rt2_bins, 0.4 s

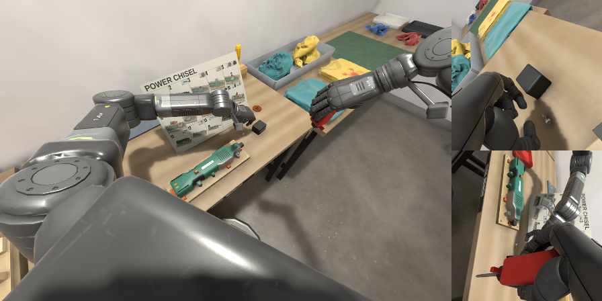R 498 -92 253, 31 16 -94, -56 82 -5, 36, tips 5 20 124, 21 68 125, 4 72 126, -13 67 122, -28 63 109. L 521 163 47, 11 4 -99, -80 59 -7, 10, tips 18 -29 106, 18 -65 108, 7 -44 74, -10 -40 66, -21 -39 59. Base. Head 26 57. Camera 57 31 592, 48 23 -84, 43 -90 0

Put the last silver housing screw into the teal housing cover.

0 128 128 128 128 128 128 200 128 128 128 128 128 128 128 128 128 128 128 128 128 128 128 129 126 127 132 123 70 230 128 128 128 128 128 128 128 128 128 128 128 128 128 128 128 128 128 128 128 128
